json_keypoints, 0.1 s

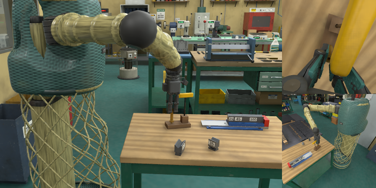R 570 -102 99, 0 0 -100, 34 -94 0, 13. Base. Camera 632 -1389 563, -16 94 -29, 99 17 -1
{"arm": {"points": [570.2, -101.7, 219.2, 564.5, -86.0, 99.3, 575.5, -117.1, 99.2]}, "base": [0.0, 0.0, 0.000]}

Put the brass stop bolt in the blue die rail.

{"arm": {"points": [570.4, -102.0, 226.0, 566.7, -92.3, 106.0, 573.6, -111.5, 106.0]}}
